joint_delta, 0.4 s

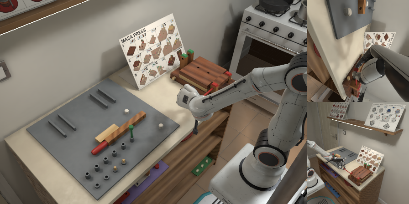R joints -16 -4 146 -106 52 46, 488 -91 81, 6 -81 -58, 98 17 -13, 4, tips 22 48 176, 22 83 178, 10 64 89, -15 61 80, -31 59 72. Torso joints 480. Base. Camera -72 761 1070, 51 -50 -71, -70 -72 1

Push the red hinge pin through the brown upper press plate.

R533495502493474494496t502521493i503479492m500500500r500500500l501499501 B500500500
